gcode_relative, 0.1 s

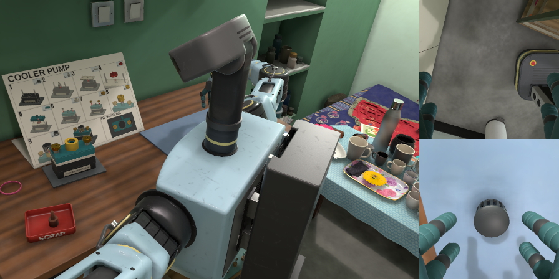R 350 -680 80, 0 0 -100, -92 40 0, 65, tips 18 -41 131, 19 41 131, -19 41 131, -19 -41 131. L 337 470 221, 0 0 -100, 0 -100 0, 112, tips 19 66 131, 19 -66 131, -19 -66 131, -19 66 131. Base. Camera -160 576 811, 32 -78 -55, -89 -44 11

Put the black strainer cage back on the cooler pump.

T1 G91 G1 X0.0 Y0.0 Z0.0 A0.0 B0.0 C0.0 S65.8
